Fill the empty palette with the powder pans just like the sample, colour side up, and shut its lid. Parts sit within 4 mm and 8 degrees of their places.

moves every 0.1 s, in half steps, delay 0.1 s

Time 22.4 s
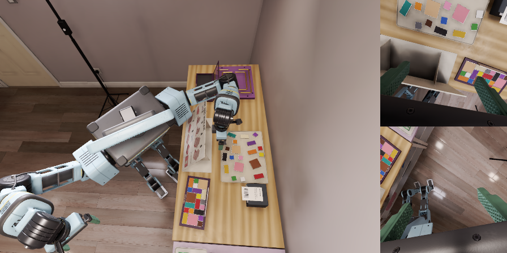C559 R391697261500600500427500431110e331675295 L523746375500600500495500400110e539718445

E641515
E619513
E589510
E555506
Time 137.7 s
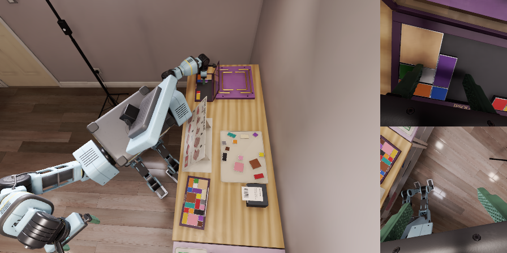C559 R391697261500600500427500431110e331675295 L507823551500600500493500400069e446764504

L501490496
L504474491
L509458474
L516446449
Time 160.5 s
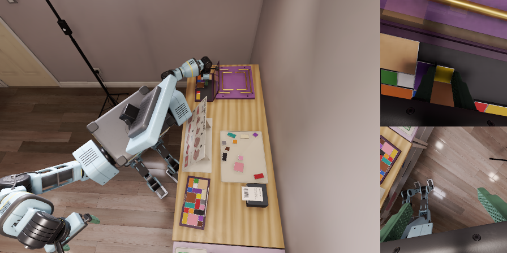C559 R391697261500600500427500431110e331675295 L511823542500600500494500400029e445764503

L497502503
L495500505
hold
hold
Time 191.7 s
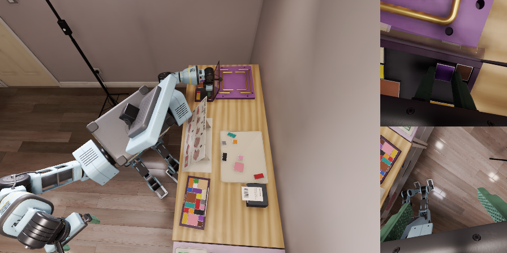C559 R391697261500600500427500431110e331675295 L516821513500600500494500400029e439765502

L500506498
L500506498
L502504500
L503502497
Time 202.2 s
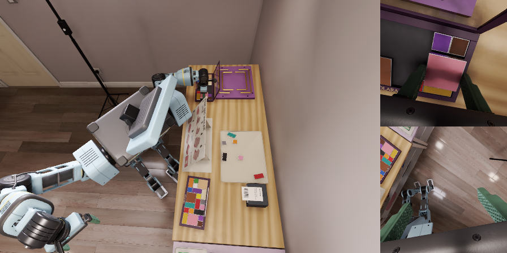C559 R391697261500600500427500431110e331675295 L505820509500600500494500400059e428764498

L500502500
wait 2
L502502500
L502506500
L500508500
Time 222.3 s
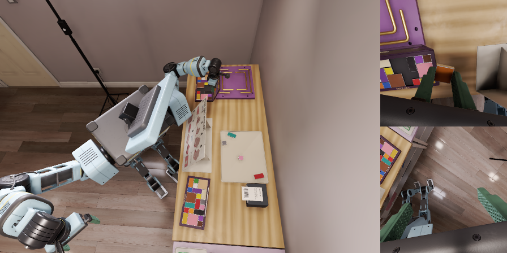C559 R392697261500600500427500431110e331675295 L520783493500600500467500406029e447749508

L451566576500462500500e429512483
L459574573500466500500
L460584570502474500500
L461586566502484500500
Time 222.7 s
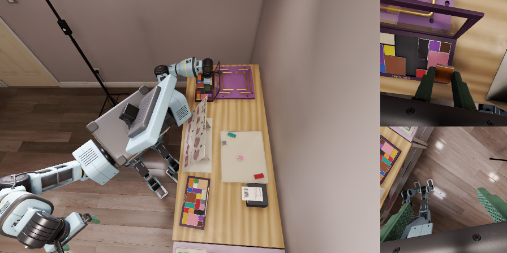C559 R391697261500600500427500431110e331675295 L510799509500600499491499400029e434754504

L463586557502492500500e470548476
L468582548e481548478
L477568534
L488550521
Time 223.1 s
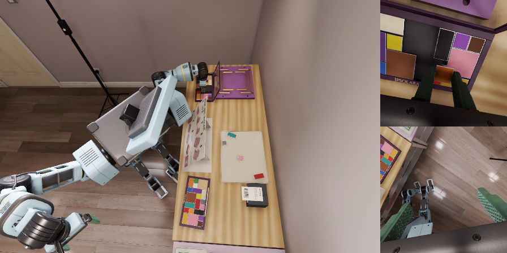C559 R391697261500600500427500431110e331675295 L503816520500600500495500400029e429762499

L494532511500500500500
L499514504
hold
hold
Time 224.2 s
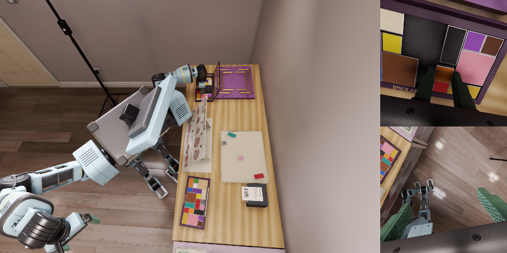C559 R391697261500600500427500431110e331675295 L502822521500600500495500400029e429765498

L502504500
L500502498
L501502494
hold
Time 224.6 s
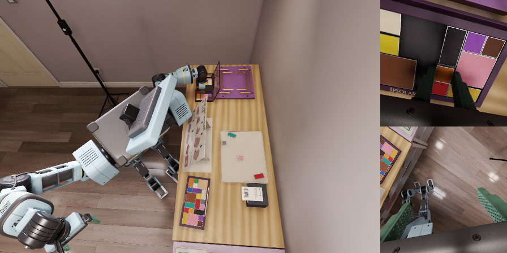C559 R391697261500600500427500431110e331675295 L502823520500600500495500400029e429765498

hold
hold
L500500500500500500514
L500500500500500500510
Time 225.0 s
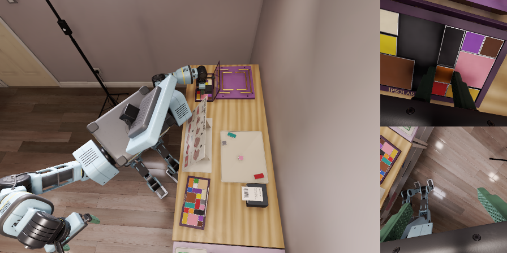C559 R391697261500600500427500431110e331675295 L503823520500600500495500400029e429765498

hold
hold
L500490500
L502472498
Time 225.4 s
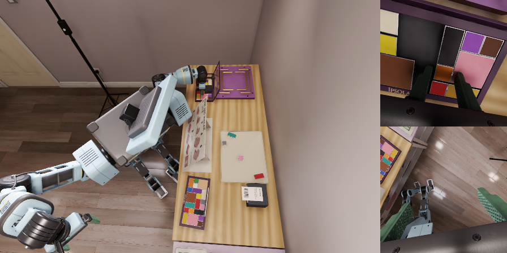C559 R391697261500600500427500431110e331675295 L503822520500600500495500400039e429765498

L509452486
L520434471
L529422457
L537418445500498500500
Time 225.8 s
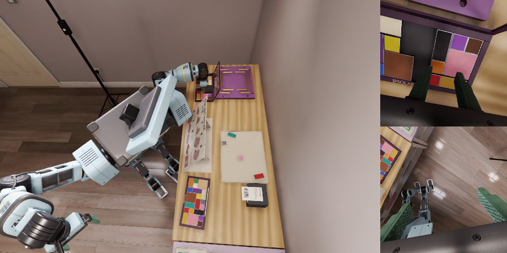C559 R391697261500600500427500431110e331675295 L506809514500600500495500400039e431760501

L542418438
L543422433
L544432429498498500500
L545440425
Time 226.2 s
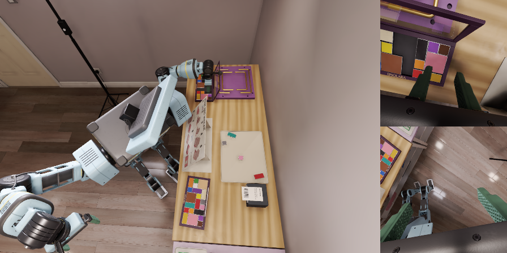C559 R391697261500600500427500431110e331675295 L515792500500600500496500400039e440754505

L546446420500498500500
L547450416500496500500e573462517
L546458410e577454514
L547468406498498500500
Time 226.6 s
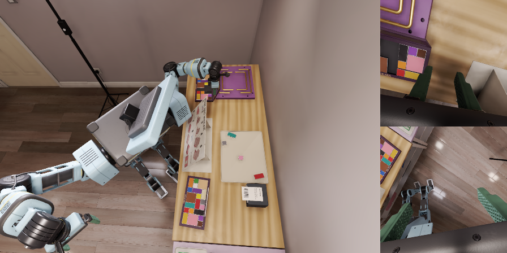C559 R391697261500600500427500431110e331675295 L525781482500600500498500400039e456747509

L548478401498498500500
L548488399500496500500e606496489
L545500398
L541510399500498498500
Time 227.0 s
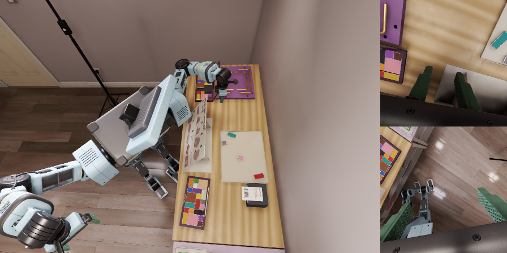C559 R391697261500600500427500431110e331675295 L536779460500600501500501400039e478745507

L535524398498496498500
L529536399
Re500502500 L522548403500498500500e580496464
L514558407500498500500e575506459
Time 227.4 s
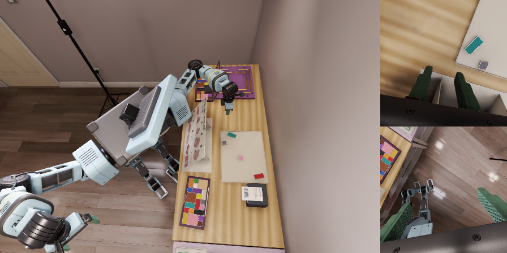C559 R391697261500600500427500431110e331675295 L542786439500600501503501400039e497743500

L507566410
L500574414498496498500
L493578420
L482580426
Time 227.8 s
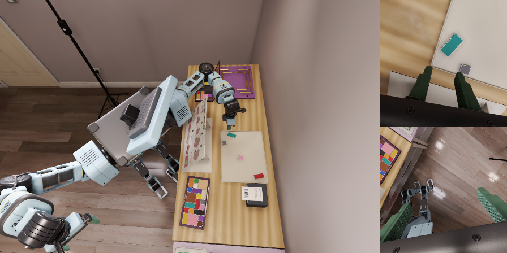C559 R391697261500600500427500431110e331676295 L542802420500600500505500400039e512741490

L475576434500498500500
L472570445
L475558460
L483544477
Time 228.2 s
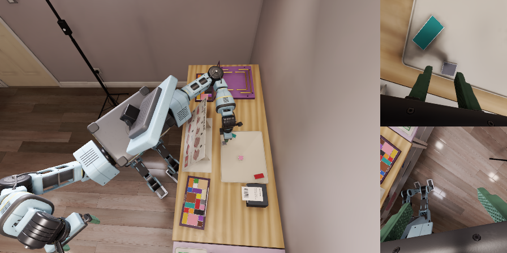C559 R391697261500600500427500431110e331676295 L537817408500600501506501400039e523739480

L492528490
L497512497
hold
L500500500
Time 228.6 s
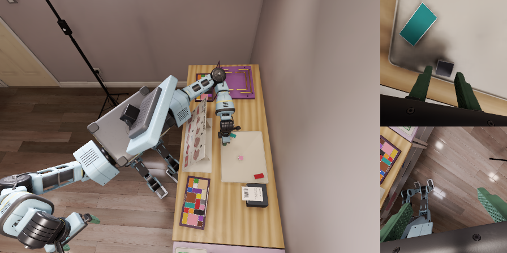C559 R391697261500600500427500431110e331676295 L535820406500600500506500400039e525739478

hold
L498504500
L498514498
L498518498
L498516498
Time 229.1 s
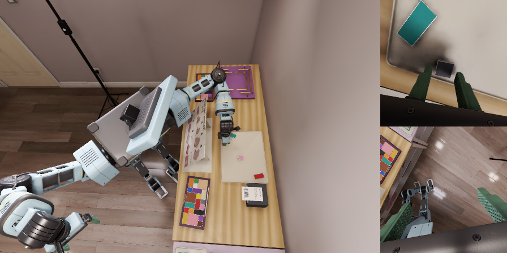C559 R391697261500600500427500431110e331676295 L535823406500600500506500400039e525739477

L498510498
L500506500
hold
L500502500
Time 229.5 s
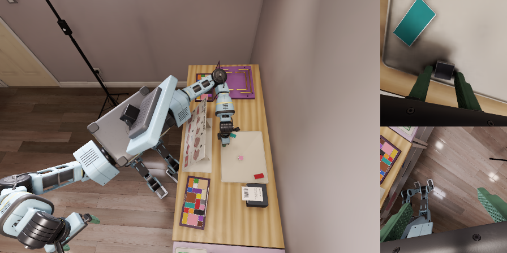C559 R391697261500600500427500431110e331676295 L535824406500600500506500400039e526739476

hold
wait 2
L500500500500500500486
hold
hold
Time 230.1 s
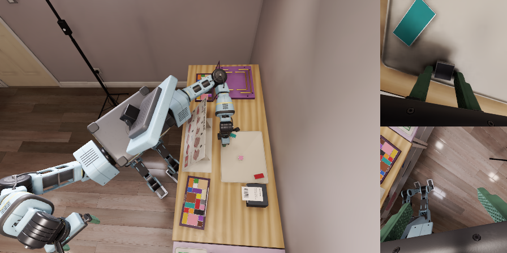C559 R391697261500600500427500431110e331676295 L535824406500600500506500400029e526739476

hold
L502490502
L503472503500500500495
L508450508
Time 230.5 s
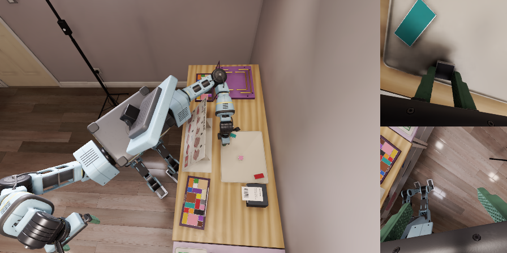C559 R391697261500600500427500431110e331676295 L535822406500600500506500400029e525739478

L516430519
L521416532500502500500e458518542
L524412544e455526545
L520412555500502500500
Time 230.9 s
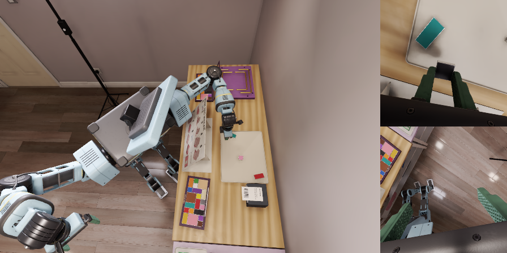C559 R391697261500600500427500431110e331676295 L539805413500600500505500400029e517743486

L517414566
L510422576502502502500
L506432585502504502500e448526534
L500446592e437516540
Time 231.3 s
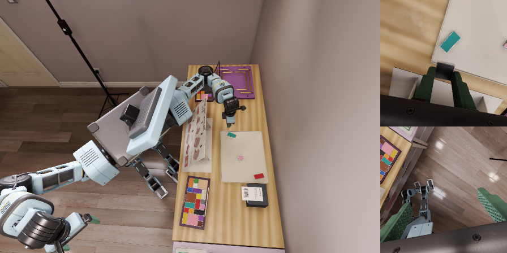C559 R391697261500600500427500431110e331676295 L542788428500600499503499400029e505749494

L489454601502502500500e429500540
L480460603e419488542
L472470604502502500500e411492540
L464482606500504502500e400488538
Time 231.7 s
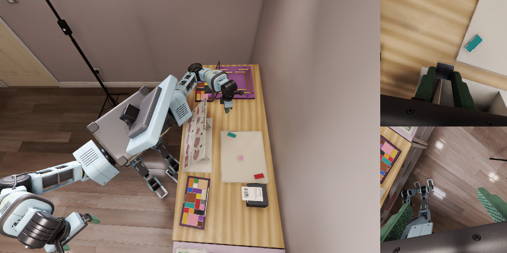C559 R391697261500600500427500431110e331676295 L538779450501600500501500400029e488749503

L460490605500504502500e397492533
L455498602
L452506601502502500500e396502513
L452516601e393490507
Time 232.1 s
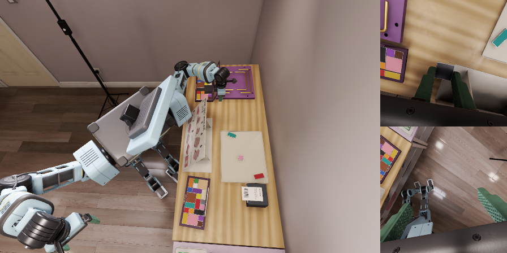C559 R391697261500600500427500431110e331676295 L529778472500600500499500400029e465749508

Re500500500 L452522601500502500500e400492500
L458530597500504500500
L465540594
L472550594
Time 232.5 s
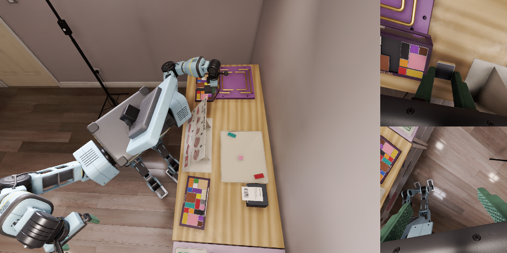C559 R391697261500600500427500431110e331676295 L519785493500600499497499400029e446749508

L477554593502502500500
L485562591
L491568590500502500500
L498570584500502500500e503532493
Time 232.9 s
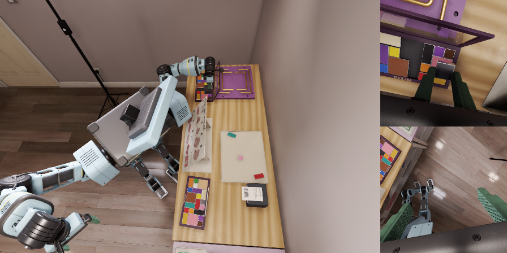C559 R391697261500600500427500431110e331676295 L516798513500600499496499400029e440753505

L502574582e509534494
L504574573e518530496
L506568564
L508558547
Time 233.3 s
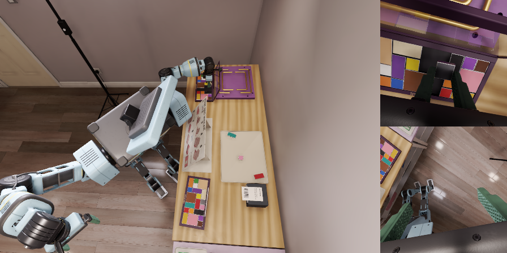C559 R391697261500600500427500431110e331676295 L516814529500600499495499400029e443760505

L508546529
L505530515
L503512505
L502502500
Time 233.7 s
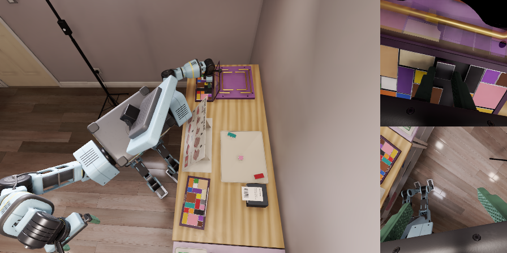C559 R391697261500600500427500431110e331676295 L516820534500600500495500400029e445762504

hold
hold
L500504500
L498506500
L498510502
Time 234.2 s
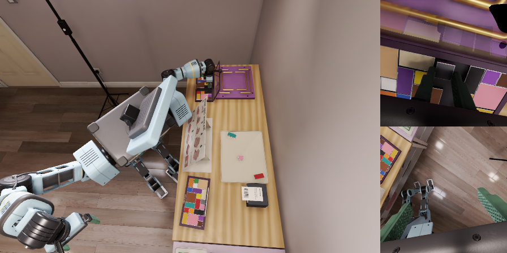C559 R391697261500600500427500431110e331676295 L516821534500600500495500400029e445763504

L498512502
hold
L500504502
L505502505
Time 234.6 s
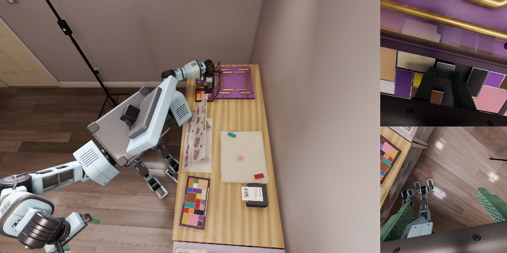C559 R391697261500600500427500431110e331676295 L516823534500600500495500400029e445763504

L508500507
hold
hold
hold
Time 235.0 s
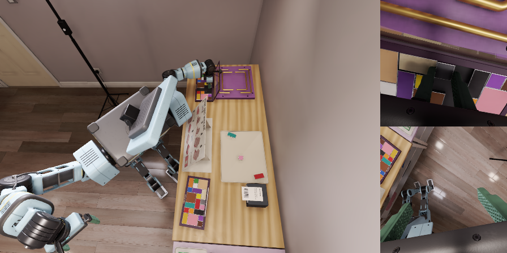C559 R391697261500600500427500431110e331676295 L517823535499600500495500400029e447763504

L502500502502500500514
L502500502502500500509
hold
L500500500
L499490496
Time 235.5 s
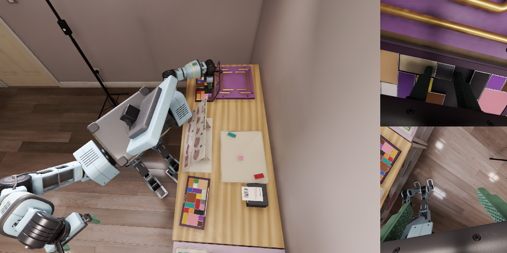C559 R391697261500600500427500431110e331676295 L517823535500600500495500400038e447763504

L498472492
L500452480
L503438458
L505430439
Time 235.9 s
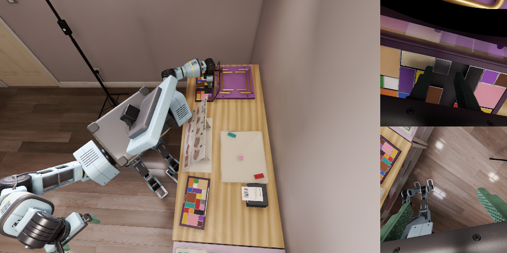C559 R391697261500600500427500431110e331676295 L517816532500600501495501400038e444760505

L506424427498502500500
L509422418
L514426413498502500500
L519432410
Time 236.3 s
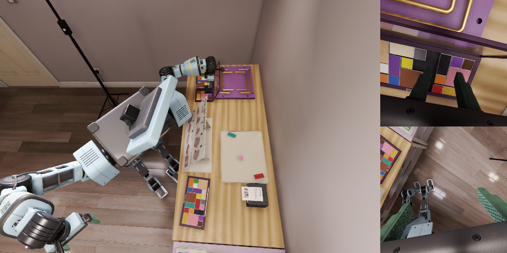C559 R391697261500600500427500431110e331676295 L519799516500600500494500400038e444755506

L525440407500502500500
L530446401500504500500
L531450399498504500500
L533458397498504500500
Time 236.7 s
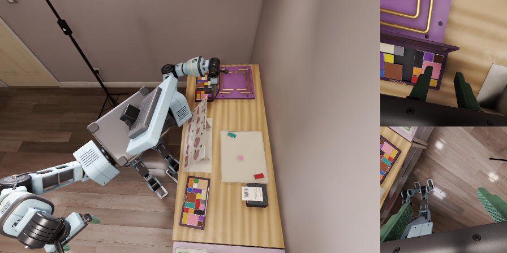C559 R391697261500600500427500431110e331676295 L524786495500600501492501400038e453752508

L534466394498504500500
L536474394498504500500
L540482393
L540494393498504500500
